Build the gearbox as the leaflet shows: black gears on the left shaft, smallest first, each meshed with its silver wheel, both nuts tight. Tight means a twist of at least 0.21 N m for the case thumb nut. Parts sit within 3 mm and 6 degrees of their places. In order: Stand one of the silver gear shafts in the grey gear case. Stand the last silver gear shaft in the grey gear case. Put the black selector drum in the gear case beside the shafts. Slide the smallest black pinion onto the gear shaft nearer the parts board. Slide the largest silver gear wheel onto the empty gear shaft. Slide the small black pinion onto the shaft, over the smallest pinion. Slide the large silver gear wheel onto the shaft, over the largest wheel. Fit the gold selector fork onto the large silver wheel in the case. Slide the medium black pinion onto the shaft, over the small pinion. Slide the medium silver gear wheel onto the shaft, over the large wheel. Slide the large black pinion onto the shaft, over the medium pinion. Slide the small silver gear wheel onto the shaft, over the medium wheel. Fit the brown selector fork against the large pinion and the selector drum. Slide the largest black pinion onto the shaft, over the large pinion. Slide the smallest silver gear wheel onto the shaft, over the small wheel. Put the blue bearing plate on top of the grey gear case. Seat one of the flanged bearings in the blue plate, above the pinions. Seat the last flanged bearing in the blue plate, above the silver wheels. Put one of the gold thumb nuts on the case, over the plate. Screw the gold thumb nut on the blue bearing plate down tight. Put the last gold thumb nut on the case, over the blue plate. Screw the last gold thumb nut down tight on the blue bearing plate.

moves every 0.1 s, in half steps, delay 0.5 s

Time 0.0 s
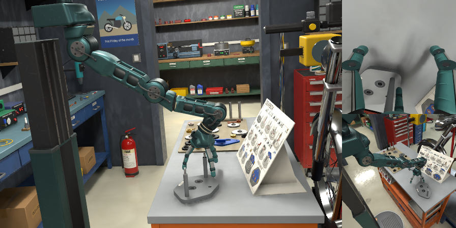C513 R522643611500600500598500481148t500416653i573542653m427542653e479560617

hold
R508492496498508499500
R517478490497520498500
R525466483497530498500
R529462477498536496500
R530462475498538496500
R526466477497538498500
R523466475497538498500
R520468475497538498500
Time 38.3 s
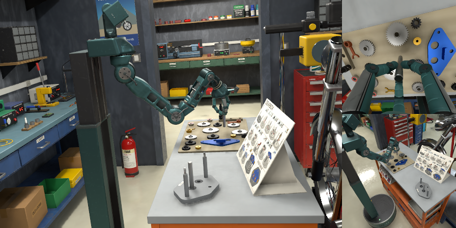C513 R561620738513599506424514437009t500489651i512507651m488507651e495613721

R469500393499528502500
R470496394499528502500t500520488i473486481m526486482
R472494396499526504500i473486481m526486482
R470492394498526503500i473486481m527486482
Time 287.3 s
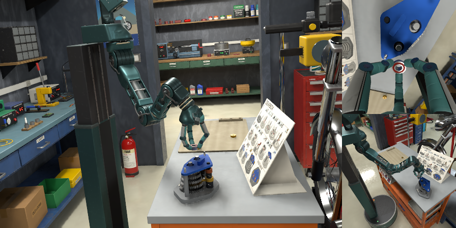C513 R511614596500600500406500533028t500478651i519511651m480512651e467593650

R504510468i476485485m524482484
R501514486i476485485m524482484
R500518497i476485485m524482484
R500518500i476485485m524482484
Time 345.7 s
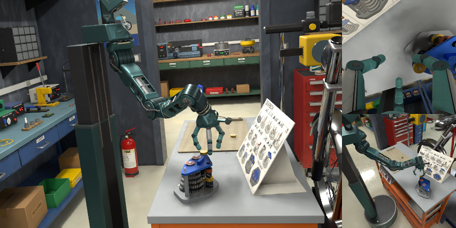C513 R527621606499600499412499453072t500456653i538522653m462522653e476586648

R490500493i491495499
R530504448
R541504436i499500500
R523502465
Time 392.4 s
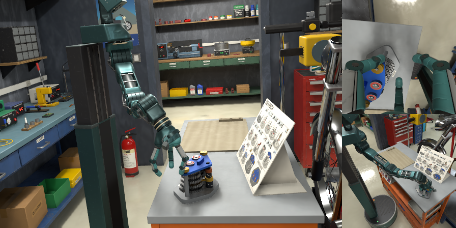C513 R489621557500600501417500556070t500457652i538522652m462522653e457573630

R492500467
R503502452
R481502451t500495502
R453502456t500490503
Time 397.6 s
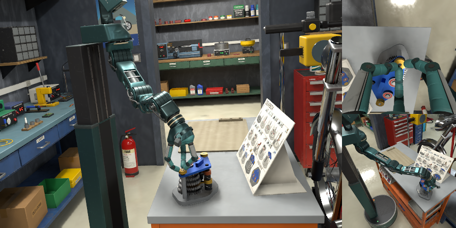C513 R499620555499600498423501563007t500489645i518510648m497502642e464568630

hold
hold
R515510511504500498500
Rt500498501i488493494m497502502
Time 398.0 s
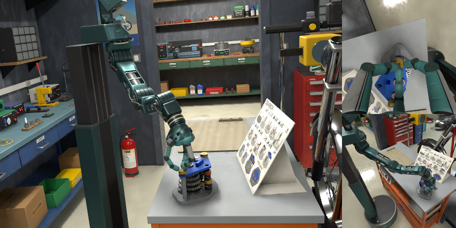C513 R498620556500600499441501581006t500489645i517510648m497502642e465571632

Rt500491505i497498500m488507507
R515508511503498500500t500486507i505503504m482510510
R513510509503482500500t500485508i506504505m484509509
R508512506503462500500t500485507i506503503
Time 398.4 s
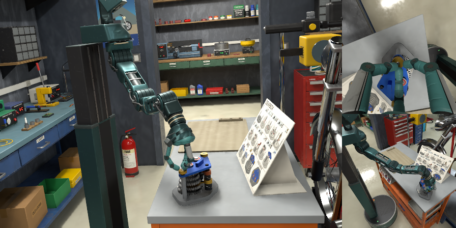C513 R499620556499600499446501584006t500489645i516510648m497502642e466572632

R503514502503442500500t500485507i504503503
R501510498503432500500t500493503m499501500
R501502496501438498500t500501500i499500500
R501500498500450497500t500507499i496498499m503498500
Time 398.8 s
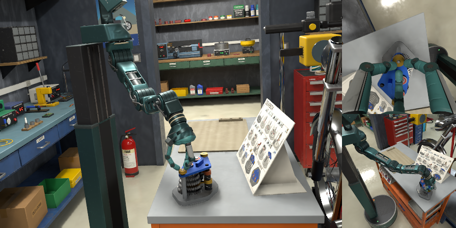C513 R500619557500600499444501583021t500484647i519511650m484509650e466572632

R504500501498470499500t500509499i495497498m504497500
Rt500502499i495497498m504497500
Rm505497500
Rm505497500
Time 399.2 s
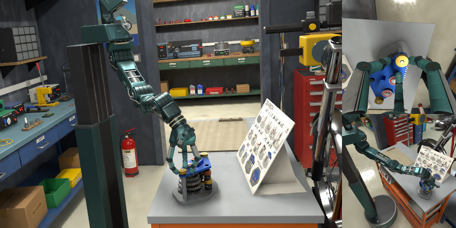C513 R500621558499600501415499553042t500470654i528516655m478513653e464567630

Rt500504499i493496497m503498498
R504500501500502500500t500511497i485491494m509495495
R504500501500512500500t500517493i476486489m516491489
R506500502501526498500t500520490i468482482m522487484
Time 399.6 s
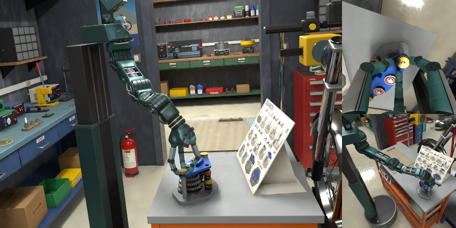C513 R500621557500600500407500537034t500477653i527516654m482511653e463560626

R508500503501534498500i469482481m516491488
R505498504500536500500m514492490
R506498499499538502500t500514492i468482481m514492490
R506500495499538502500t500514492i472484483m511494492
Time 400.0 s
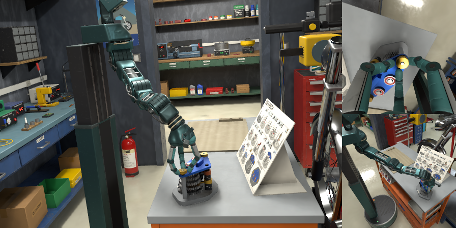C513 R500621557500600500408500539022t500483651i525514653m490506649e463561627

R506502492498538499500t500515492i474485485
R504500491498536499500i475485484m509495493
R505498486497532500500t500511495i482490490m506497496
R503500485497526500500t500512494i486492491m508495495
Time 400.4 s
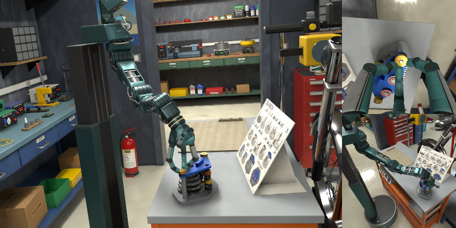C513 R500621558500600501420500560007t500488648i520512651m499500643e463567629

R501500486497516500500t500513494i485491491m510494494
Rt500514492i483490489m511494492
R495500486t500516491i482489488m512493491
Rt500517491i481489487m513492490
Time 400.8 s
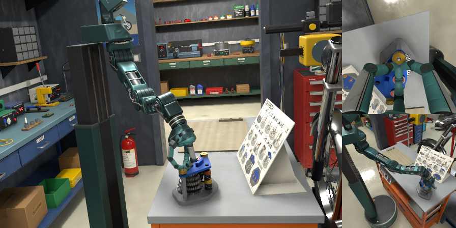C513 R500621559500600501439499579000t500489648i510506647m500500644e465572632

R497502488
hold
R497500488t500509494i488493492m505497495
R495498486t500495500i502501500m490506504
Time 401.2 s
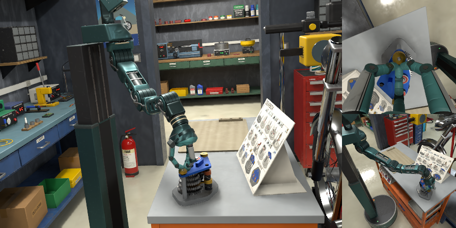C513 R501621559500600501446499584000t500490649i510506648m500500645e466572633

Rt500485502i512507504m479512507
R495498486497498500500t500485503i514508504m478512507
R494498488497484500500t500486503i515509505
R492498487500468500500t500495502i515509505m493504502
R489500485500452500500t500499500i516509504
R487500483497442500500i516509505m491505504
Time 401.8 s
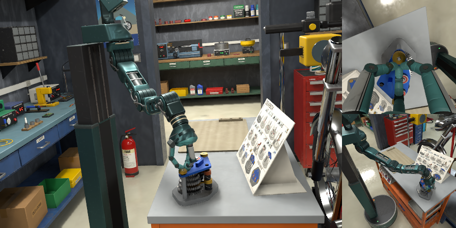C513 R501621559500600501446499584002t500488649i510506648m496502646e466573633

R490500480496444499500i517510505m490506504
R497502483498454499500t500503500i503502502m498501502
R502506494501474498500t500508500i497498499m504498500
R503500502500492500500t500510500i496497498m506497499
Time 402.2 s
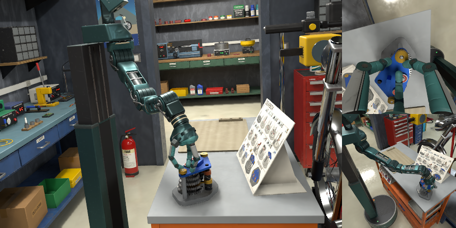C513 R502621560500600502433499575026t500472653i516509650m485509649e466571632

R502500507t500505500m505497500
R502500504500500500500t500500499i496498499m501499500
Rt500504498i488493496m507496497
R501502498500502500500t500511494i479488491m515491491
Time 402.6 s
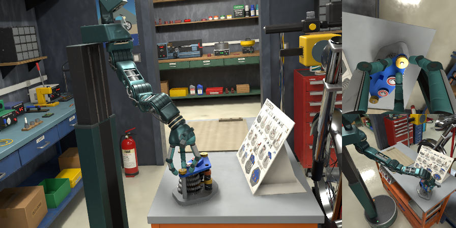C513 R500621556500600500411500546040t500475652i529517654m477513653e463565628

R502500501500512500500t500517492i472484486m522488486
R505500504500522500500t500519489i469482482m520488485
R505500504500528500500i468482482m513493491
R503500502500532500500m510495494
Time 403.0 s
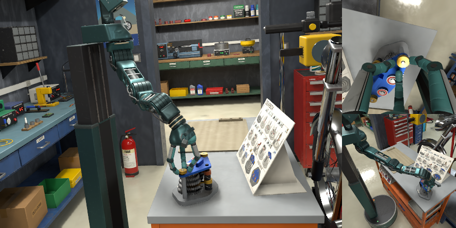C513 R500621557500600500411500545031t500481652i529517654m482510653e463563627

R502498497498534499500i468481481m506497497
R502500497498534499500i468481481
R502498494498532499500t500516491i473484484m509495493
R502498494498532499500
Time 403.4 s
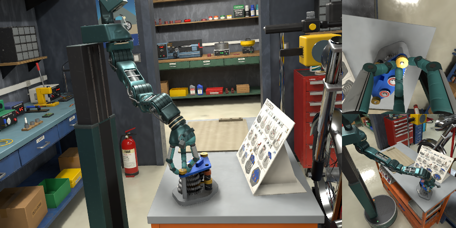C513 R500621557499600500416499554015t500486650i526515652m497502644e463566629

R503496485497528500500t500515492i483490490m510494492
R501498486499522502500t500515492m511493492
R498498486497512500500t500515492
Rt500496504i506503506m492505508
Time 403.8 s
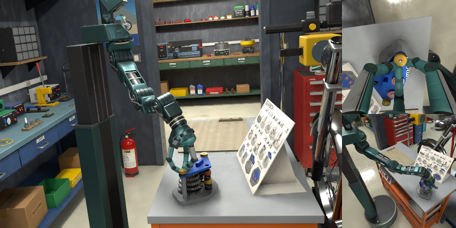C513 R500622559500600501432499573003t500490648i516509649m499500644e464571631

Rt500497504i505503506
Rt500500503i503502505m494504507
R495500489t500503501i500500503m500500503
R499490494t500505500i499499502m503498501
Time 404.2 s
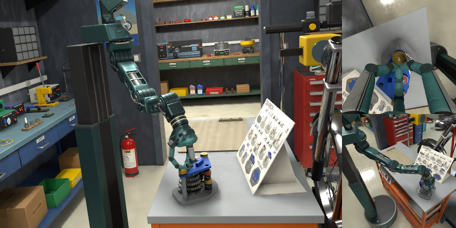C513 R501622559500600501446499584000t500491649i509505647m498501644e466572633

R500478500t500496499i502501501m496502500
R498476496500492500500t500488499i508505500m490506499
R494480488500482500500t500484500i515509500m486508500
R489488482500474500500t500485500i517510500m485508500
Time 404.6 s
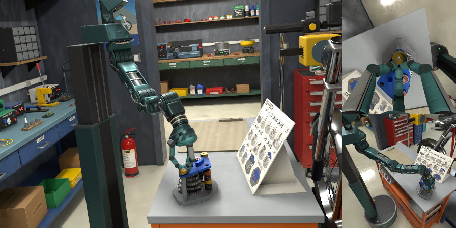C513 R501621559500600501446500584005t500489653i510506651m491505652e466572633

R487496481500468500500i509505500
R487500481498470499500
R492500484498476499500
R496500492500486500500
